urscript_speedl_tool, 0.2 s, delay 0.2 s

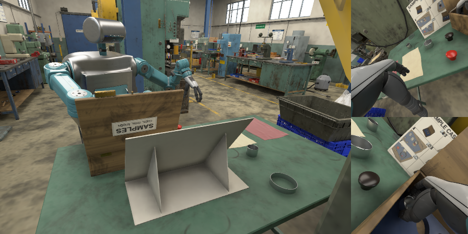R -63 462 768, 0 100 0, 52 0 -85, 36, tips 15 18 125, 21 69 125, 4 70 125. L 110 349 1156, 0 100 0, -70 0 72, 96, tips 15 12 123, 21 -106 124, 4 -106 125. Base. Camera 502, 1 38 92, 100 -2 0

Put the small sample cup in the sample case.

speedl(in_tool([0.000, 0.000, 0.000, 0.00, 0.00, 0.00]), a=5) # right
rq_move(113) # right
set_thumb([0.000, 0.000, 0.000]) # right
set_index([0.000, 0.012, 0.000]) # right
set_middle([0.000, 0.008, 0.000]) # right
speedl(in_tool([0.000, 0.000, 0.000, 0.00, 0.00, 0.00]), a=5) # left
rq_move(0) # left
set_thumb([0.000, 0.000, 0.000]) # left
set_index([0.000, 0.000, 0.000]) # left
set_middle([0.000, 0.000, 0.000]) # left
set_base([0.000, 0.000, 0.00])
